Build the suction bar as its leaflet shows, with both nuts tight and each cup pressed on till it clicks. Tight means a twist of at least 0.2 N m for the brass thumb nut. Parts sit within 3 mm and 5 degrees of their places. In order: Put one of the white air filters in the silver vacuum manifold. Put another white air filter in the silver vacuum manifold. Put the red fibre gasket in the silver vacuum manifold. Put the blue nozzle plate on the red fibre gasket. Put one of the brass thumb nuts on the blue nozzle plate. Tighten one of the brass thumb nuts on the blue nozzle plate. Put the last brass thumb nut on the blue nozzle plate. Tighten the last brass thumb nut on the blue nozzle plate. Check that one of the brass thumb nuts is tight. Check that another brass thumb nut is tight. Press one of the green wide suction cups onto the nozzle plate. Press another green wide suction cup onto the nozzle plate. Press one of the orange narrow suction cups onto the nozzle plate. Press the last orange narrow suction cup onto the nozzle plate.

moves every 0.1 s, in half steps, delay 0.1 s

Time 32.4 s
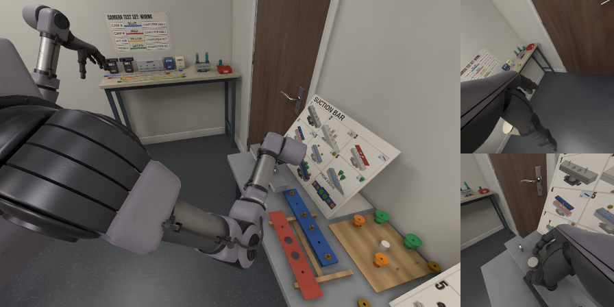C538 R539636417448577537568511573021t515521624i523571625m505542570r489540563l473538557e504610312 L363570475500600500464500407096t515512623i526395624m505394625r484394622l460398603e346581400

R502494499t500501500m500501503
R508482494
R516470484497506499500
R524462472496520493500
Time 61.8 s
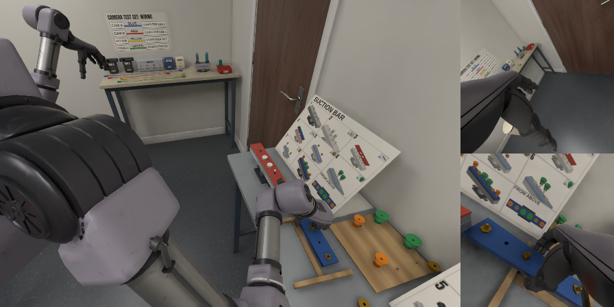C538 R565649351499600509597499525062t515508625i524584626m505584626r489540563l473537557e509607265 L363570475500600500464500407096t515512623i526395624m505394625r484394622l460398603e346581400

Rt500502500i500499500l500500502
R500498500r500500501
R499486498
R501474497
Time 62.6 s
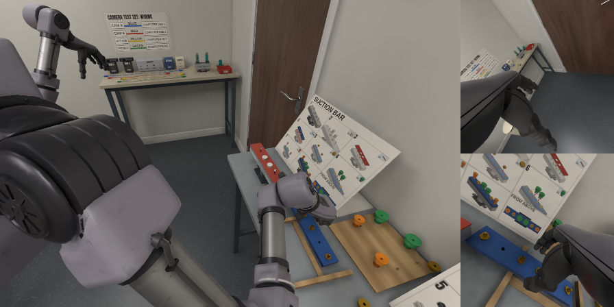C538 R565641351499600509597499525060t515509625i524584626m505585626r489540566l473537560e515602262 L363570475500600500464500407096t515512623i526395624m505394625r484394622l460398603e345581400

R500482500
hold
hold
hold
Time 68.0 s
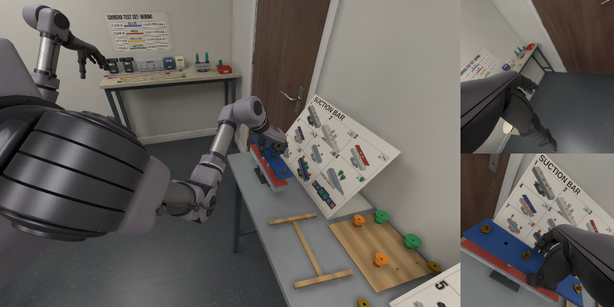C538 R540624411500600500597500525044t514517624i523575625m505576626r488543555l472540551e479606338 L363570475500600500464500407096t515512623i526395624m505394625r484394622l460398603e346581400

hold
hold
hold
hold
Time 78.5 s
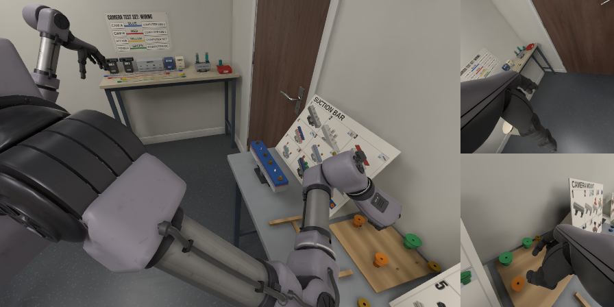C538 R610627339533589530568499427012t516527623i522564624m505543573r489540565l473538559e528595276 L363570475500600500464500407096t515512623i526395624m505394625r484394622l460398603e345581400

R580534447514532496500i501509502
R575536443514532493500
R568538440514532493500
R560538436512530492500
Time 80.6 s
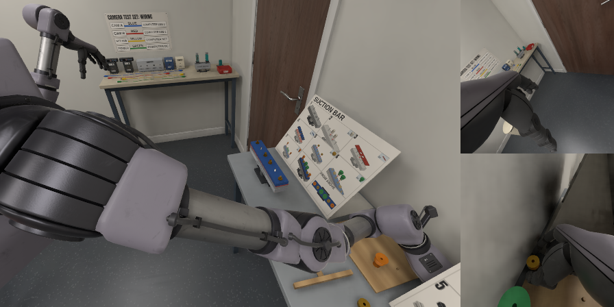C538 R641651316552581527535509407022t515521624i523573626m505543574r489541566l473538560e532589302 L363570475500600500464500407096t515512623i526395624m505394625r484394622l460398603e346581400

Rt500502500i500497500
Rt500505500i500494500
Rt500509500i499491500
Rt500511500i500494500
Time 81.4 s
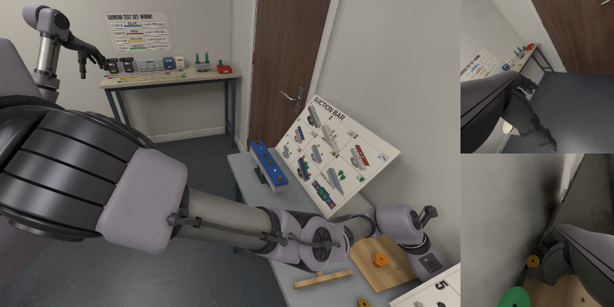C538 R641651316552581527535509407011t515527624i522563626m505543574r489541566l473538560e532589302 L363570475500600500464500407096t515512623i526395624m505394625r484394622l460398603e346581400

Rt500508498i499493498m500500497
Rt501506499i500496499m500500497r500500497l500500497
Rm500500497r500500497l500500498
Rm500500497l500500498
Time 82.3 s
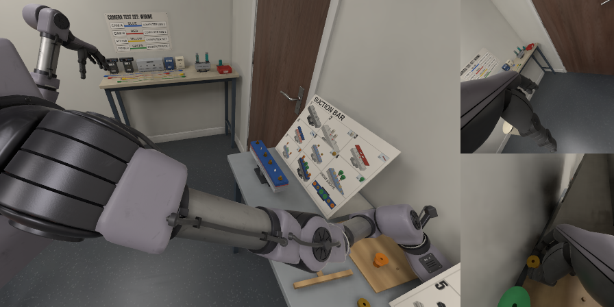C538 R641651316552581527535509407011t515527624i522563625m505545566r488542558l473539554e532589302 L363570475500600500464500407096t515512623i526395624m505394625r484394622l460398603e346581400

hold
R499490498
R498476501
R491468508
R479464519
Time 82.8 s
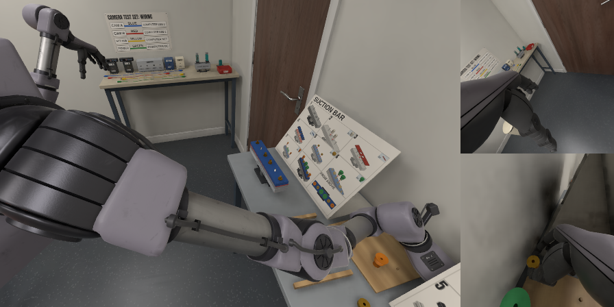C538 R640646316552581527534509407011t515527624i522563625m505545566r488542558l473539554e532591296 L363570475500600500464500407096t515512623i526395624m505394625r484394622l460398603e345581400

R462456533t501507498m500500499l500501499
R449448542499498498500t501509498i499493498m500500498r500501499
R441444549497490499500t501510498i499491498r500501498l500501498
R435446551498480501500t501511498i499490497m500500498
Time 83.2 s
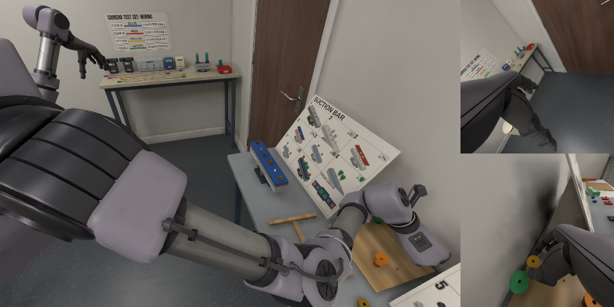C538 R630636325552581527537507407011t515528624i522563626m505545564r488542557l472540552e530594285 L363570475500600500464500407096t515512623i526395624m505394625r484394622l460398603e345581400

R430444554500474500500t502512497i499488496
R427448553499472498500t503513496i499486495
R429452555497472499500
R429456555498474501500
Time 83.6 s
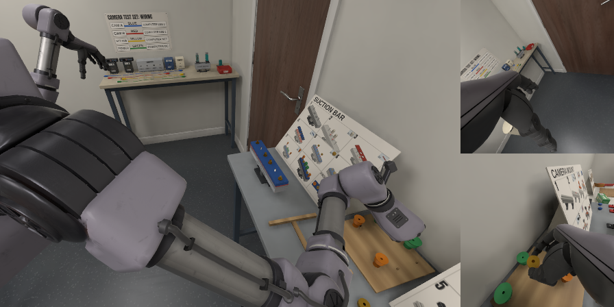C538 R614624336547581536555506416010t514529624i522562625m505545563r488543556l472540551e529593275 L363570475500600500464500407096t515512623i526395624m505394625r484394622l460398603e345581400

R426458555500474500500
R424462556500472500500
R422468560500470500500
R423472561499470498500
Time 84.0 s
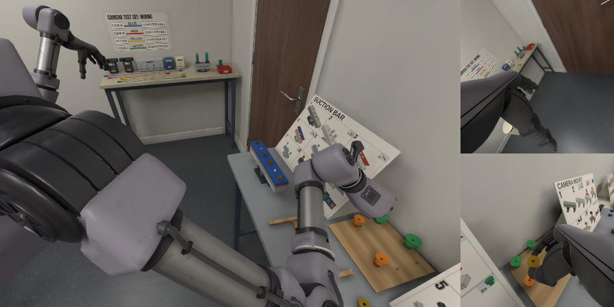C538 R597616349539581544570505429010t514528624i522562625m505545563r488543556l472540551e526596273 L363570475500600500464500407096t515512623i526395624m505394625r484394622l460398603e346581400

R422476564499468498500
R425482565500468500500
R427488568501466502500t503511497i499489496r500501499l500500499
R428492572501466502500t503509498i499491497
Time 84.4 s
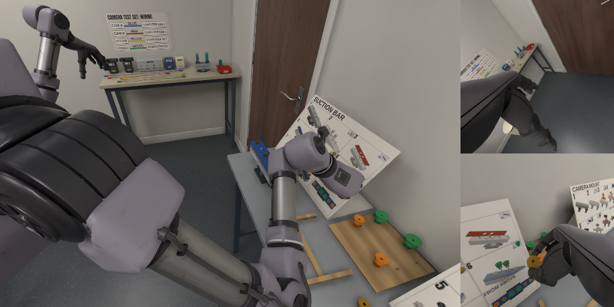C538 R580612363528581552585504448010t515528624i522562625m505545563r488543556l472540551e517605281 L363570475500600500464500407096t515512623i526395624m505394625r484394622l460398603e346581400

R431498577501464502500t502508498i499492497
R437502578501464502500t502505499i500495499r500499501
R442506582501464502500m500500501l500500501
R447510583501464502500r500499502l500500502
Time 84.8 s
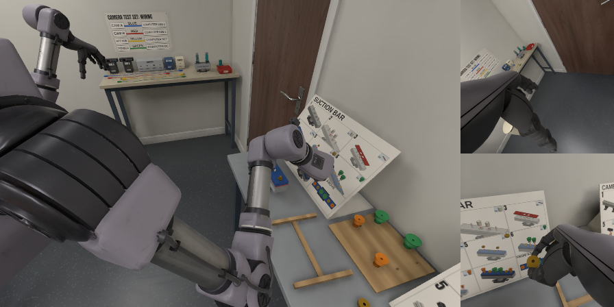C538 R565612380512581557596505473011t516528624i522563626m505545563r488543556l472540551e505613295 L363570475500600500464500407096t515512623i526395624m505394625r484394622l460398603e346581400

R451512588501464502500m500500502
R454512589501466502500t501507499i499492498m500500501
R456514592502466503500t501509498i499491497m500500499r500500499l500500499
R456516592501466504500t501510497i499490496
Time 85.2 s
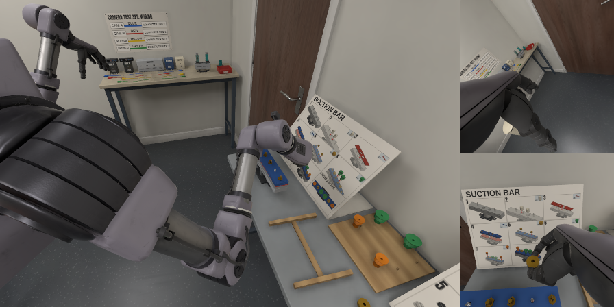C538 R554615400495581558600507499011t516528624i522563626m505545564r488542557l472540552e495615309 L363570475500600500464500407096t515512623i526395624m505394625r484394622l460398603e346581400

R457520591499466503500t501512497i499489496r500501499
R456522589501466502500t502513497i499488496
R455526583501466502500t503514497i499487496
R455532573501468502500r500500499
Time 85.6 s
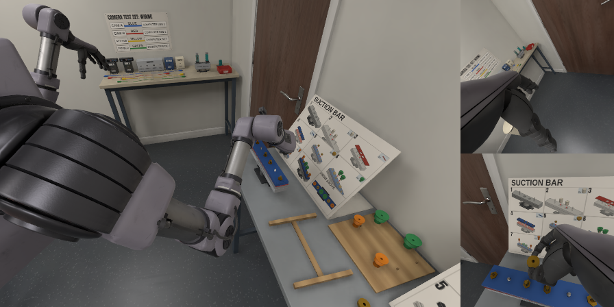C538 R543620419479581555597508525010t515529624i522563625m505544563r488543556l472540551e489612323 L363570475500600500464500407096t515512623i526395624m505394625r484394622l460398603e346581400

R459532554500472500500t503513496
R468528531500480500500
R483518514501490502500
Rt502510497i499488496m500501499
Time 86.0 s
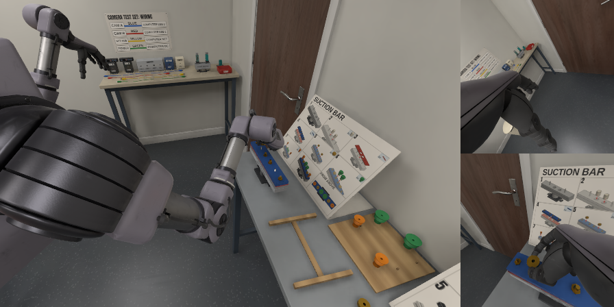C538 R536626428470581551591509539010t515529624i522563626m505544563r488543555l472540551e486611327 L363570475500600500464500407096t515512623i526395624m505394625r484394622l460398603e346581400

Rt502506499i500493498
R502500499500500500500t502505499i500494498m500500501r500500501
Rl500500501
R502504499t501506499m500499502r500499502
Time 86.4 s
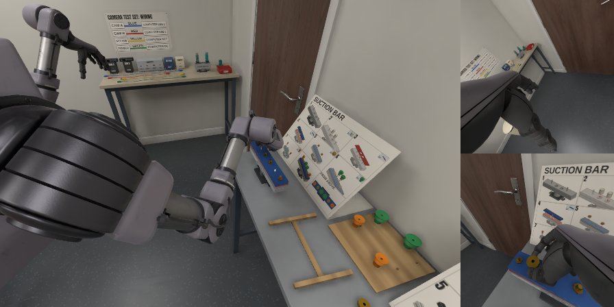C538 R536626427470581551591509540011t516528624i522563625m505545564r488543556l472540551e486611327 L363570475500600500464500407096t515512623i526395624m505394625r484394622l460398603e346581400

R503508501
R500510500
R500510500
R500508500
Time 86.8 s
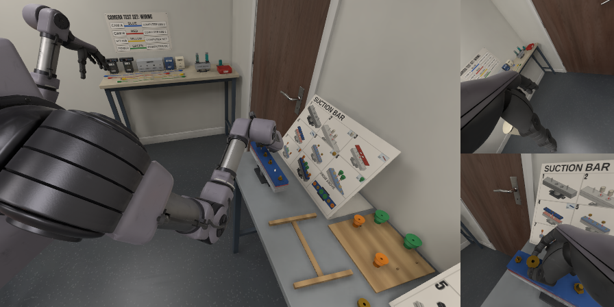C538 R536628428470581551591509540011t515527624i522563625m505544565r488542557l472540552e486611326 L363570475500600500464500407096t515512623i526395624m505394625r484394622l460398603e346581400

R500506500
R500506500
R500506500
R500506500
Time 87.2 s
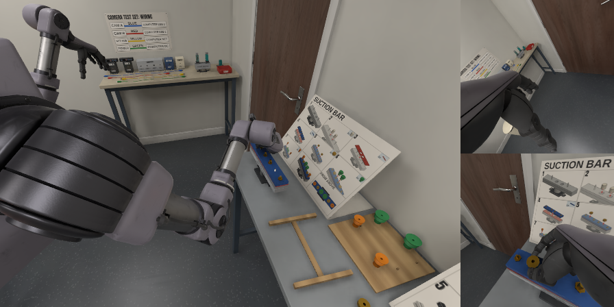C538 R536629427470581551591509540011t515527624i522563625m505544565r488542557l472540552e486611326 L363570475500600500464500407096t515512623i526395624m505394625r484394622l460398603e346581400

R501506502
R500506500
R500506500
hold
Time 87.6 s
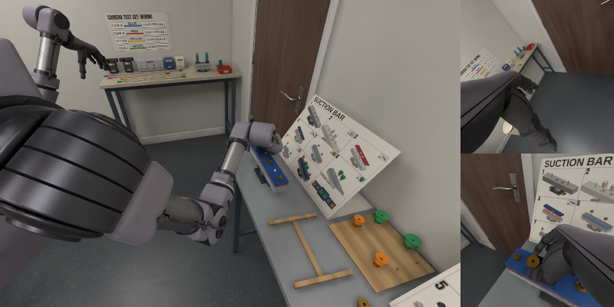C538 R536630428470581551591509540011t516527624i522562625m505544565r488542557l472540552e486612326 L363570475500600500464500407096t515512623i526395624m505394625r484394622l460398603e346581400

R500500500t501508498
Rt501509498i500494499
R500500500m500501499r500501499l500500499
Ri499493498
Rm500500498r500501499
hold
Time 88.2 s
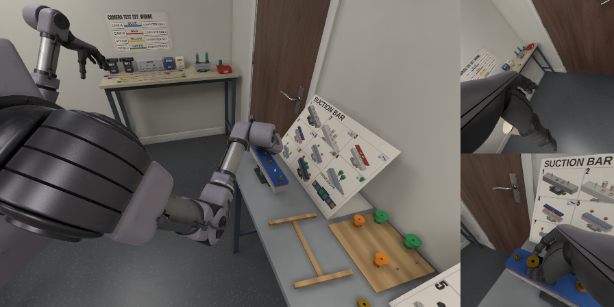C538 R536630428470581551591509540012t515527624i522563625m505545563r488543556l472540551e486612326 L363570475500600500464500407096t515512623i526395624m505394625r484394622l460398603e346581400

Rt501507498i500494498m500500499
Rt500503499i500498499m500500501
Rt500499500i500501500
hold
Rt500499500i500501500
Rt500499500i500501500
Rt500498500i500502500
Rt500495500i501507500m500500502r500499502l500499502
Rt500494500i501507500m500499506r500498505l500499504
Rt500497500m500500506r500497507l500499504
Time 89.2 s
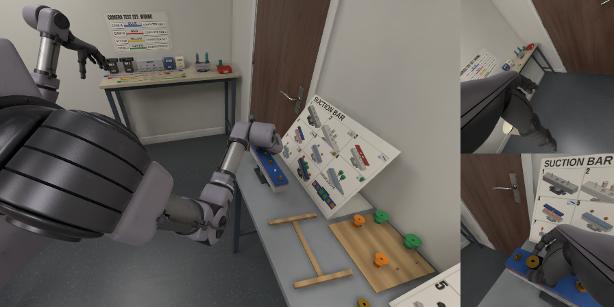C538 R536630428470581551591509540021t515521624i523570625m505544566r488542559l473539553e486612326 L363570475500600500464500407096t515512623i526395624m505394625r484394622l460398603e346581400

Rt500499500m500500506r500498506l500499505
Ri500501500m500500505r500499504l500499504
Rl500499503
R502488496r500500501
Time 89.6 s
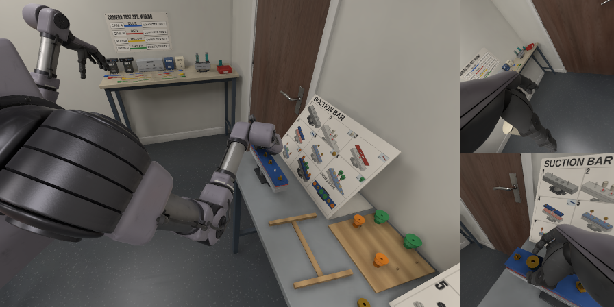C538 R536630428470581551591509540023t515520624i523572625m505544573r489540565l473538559e486612326 L363570475500600500464500407096t515512623i526395624m505394625r484394622l460398603e346581400

R506476491497498499500r500500501l500500501
R507474493492492496500
R504480499486484490500
R502486506482478488500
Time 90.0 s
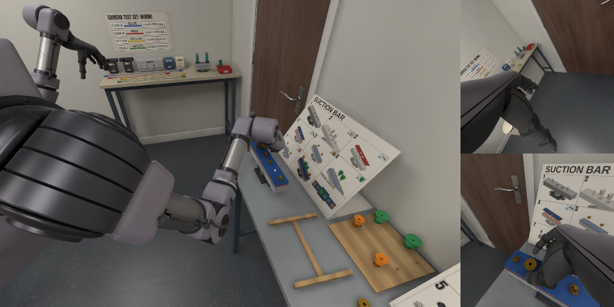C538 R537626426470585544589508545023t515520624i523572625m505544574r489540566l473538559e488610328 L363570475500600500464500407096t515512623i526395624m505394625r484394622l460398603e346581400

R498488508481476486500
R497490509483478485500
R495492511483478485500
R495494511482476483500
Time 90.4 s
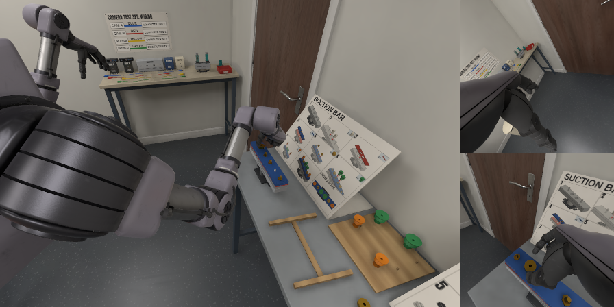C538 R536624427474593527581505559023t515520624i523572625m505544574r489540566l473538559e489606334 L363570475500600500464500407096t515512623i526395624m505394625r484394622l460398603e346581400

R494496509483476482500
R493498507485478481500
R494500506485478481500
R494502506485478481500
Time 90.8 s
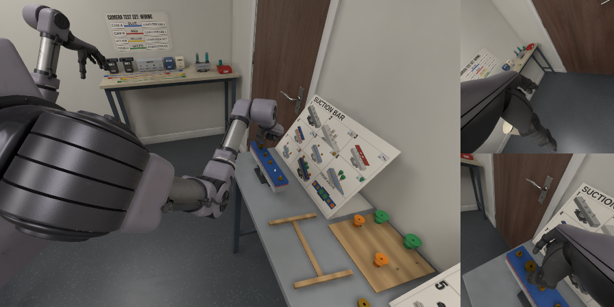C538 R536624429484598512570503572023t515520624i523572625m505544574r489540566l473538559e487603339 L363570475500600500464500407096t515512623i526395624m505394625r484394622l460398603e346581400

R493504504487476480500
R495506503488476479500
R495508503489478481500
R497504502494486487500
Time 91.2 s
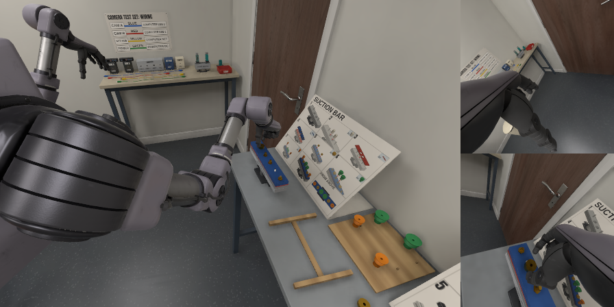C538 R535625429498600501556500583023t515520624i523572625m505544574r489540566l473538559e484601342 L363570475500600500464500407096t515512623i526395624m505394625r484394622l460398603e346581400

R498502501497494495500
hold
R500500500
hold
Rt500498501i500504501m500499503
Rt500489502i501513502m500502518
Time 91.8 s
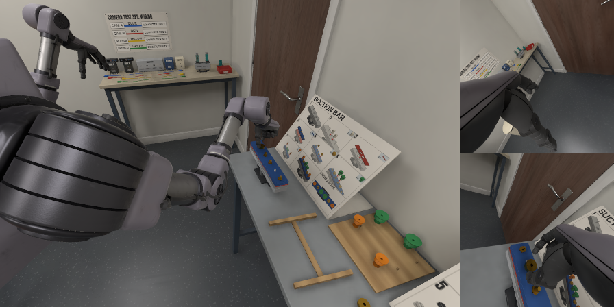C538 R535625429500600500554500584023t515520624i523573626m505544574r489540566l473538559e484601342 L363570475500600500464500407096t515512623i526395624m505394625r484394622l460398603e346581400

Rt500478501i502521501m500520540
Rt500473498i503526498m500545545
Rt500479497i502517498m500554531
Ri501511497m500541510
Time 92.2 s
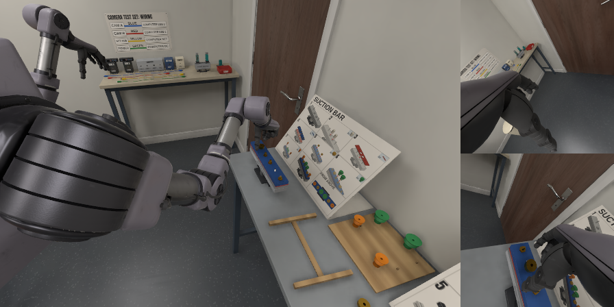C538 R535625429500600500554500584076t515495625i525599626m505574622r489540566l473538559e484601342 L363570475500600500464500407096t515512623i526395624m505394625r484394622l460398603e346581400

Rm500522500
hold
Ri500501500m500500499
Rt500504501i500498500m500494500
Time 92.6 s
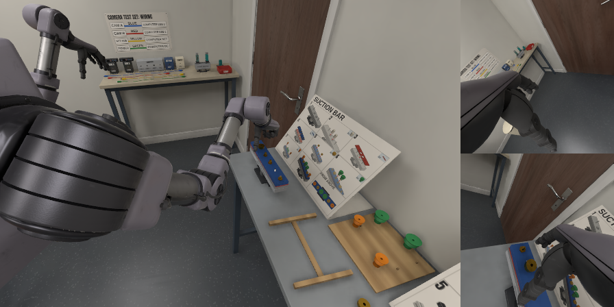C538 R535625429500600500554500584096t515488623i526602626m505605625r489540566l473538559e484601342 L363570475500600500464500407096t515512623i526395624m505394625r484394622l460398603e346581400

R500502500500502500500t500507501i499494500m500491500
R501506502t500510501i499491500m500490500
R500510500t500510500i499490499m500489500
R500512500t500510500i499490500m500489500
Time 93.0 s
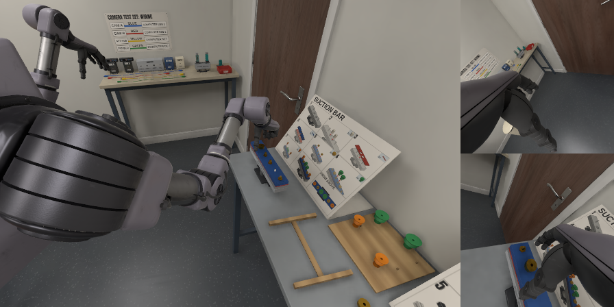C538 R535626429500600499555500584082t515497624i525594626m505595625r489540566l473538559e484601342 L363570475500600500464500407096t515512623i526395624m505394625r484394622l460398603e346581400

R500514500t500510500i499490500m500489500
R500512500t500511500i499490500m500490500
R500510500t500511500i499490500m500490500
R500506500t500511500i500495500m500495500
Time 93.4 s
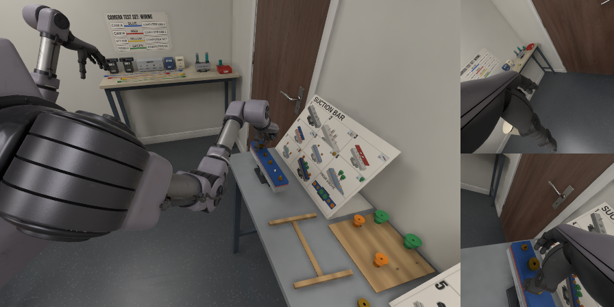C538 R535629429500600500555500584055t515510624i524580625m505581625r489540566l473538559e483602341 L363570475500600500464500407096t515512623i526395624m505394625r484394622l460398603e346581400

Rt500504500i500495500m500495500
Rt500503500m500496500
R500500500t500499500i500499500m500499500
Rt500505499i500497499m500498499
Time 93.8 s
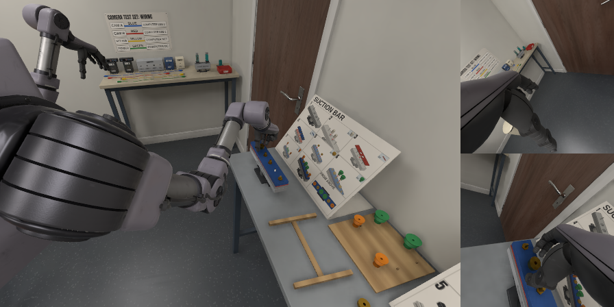C538 R535629429500600500555500584042t515517624i523575626m505574625r489540566l473538559e483602341 L363570475500600500464500407096t515512623i526395624m505394625r484394622l460398603e346581400

R500502500500498500500t500502500i500497500m500498500
R500502500500494500500t500504500m500497500
R500502500500460500500t500510498i500495499m500495499r500500499l500500499
R502500499500418500500t499500500i500499500m500500501r500500501l500499500
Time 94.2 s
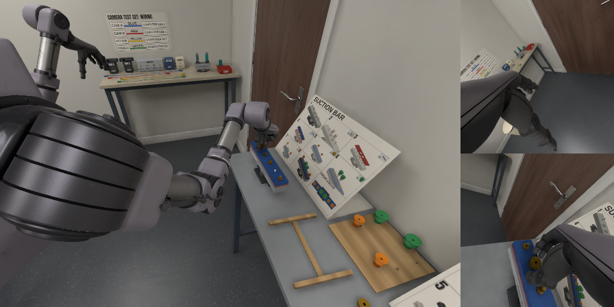C538 R535630429500600499544501590033t515523624i523571625m505571625r489540566l473538559e485602340 L363570475500600500464500407096t515512623i526395624m505394625r484394622l460398603e346581400

R503498498501396502500t500499500i500501500m500501500r500500501l500500501
R502498499501392502500t500497501i500501501m500500501l500500501
R499498498501390502500t500503501i500497500m500495500
R499498498501392502500i500495500
